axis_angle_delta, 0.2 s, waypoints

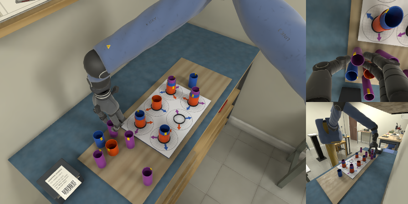R 693 -687 103, 0 0 -100, -76 65 0, 33, tips 0 -29 177, 15 27 179, -15 26 178. Camera 583 -109 887, -9 -65 -76, -99 13 0

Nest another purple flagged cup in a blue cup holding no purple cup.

position: 0.0 0.0 1.3; gripper: 1.6; thumb: 0.0 0.9 -0.2; index: 0.0 -0.8 -0.2; middle: 0.0 -0.7 -0.1
